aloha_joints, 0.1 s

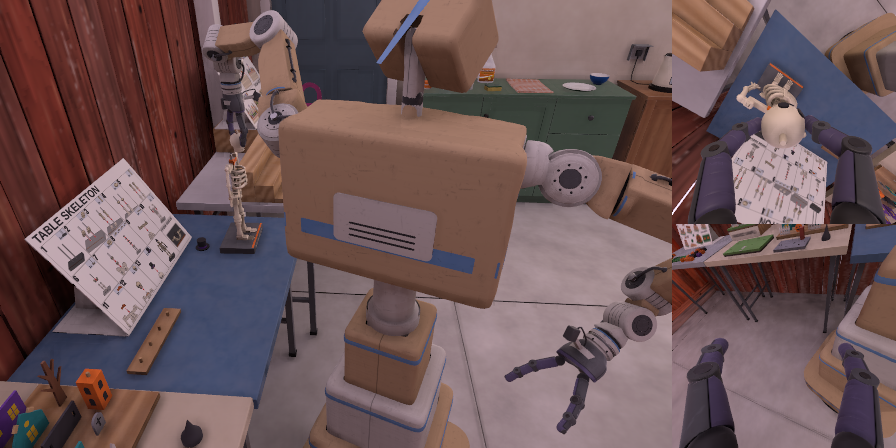R joints -20 83 -51 118 -58 15 72, -113 -324 152, -65 56 -51, 74 62 -26, 126, tips 0 -74 146, 0 74 147. L joints 129 23 103 76 70 41 -132, 305 623 381, 0 0 -100, -51 -86 0, 43, tips 0 30 146, 0 -30 146. Torso joints 536. Base. Camera -763 -207 881, 77 36 -53, 42 -91 -1
[2.250, 0.398, 1.801, 1.320, 1.225, 0.708, -2.302, 0.34, 0.000, 0.030, 0.146, 0.000, -0.030, 0.146, -0.345, 1.447, -0.884, 2.057, -1.018, 0.270, 1.263, 1.00, 0.000, -0.074, 0.146, 0.000, 0.074, 0.147, 0.536, 0.000, 0.000, 0.000]

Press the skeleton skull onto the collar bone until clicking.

[2.293, 0.483, 1.793, 1.219, 1.239, 0.773, -2.406, 0.23, 0.000, 0.011, 0.141, 0.000, -0.004, 0.138, -0.343, 1.446, -0.883, 2.057, -1.020, 0.270, 1.263, 1.00, 0.000, -0.074, 0.146, 0.000, 0.074, 0.147, 0.537, 0.000, 0.000, 0.000]
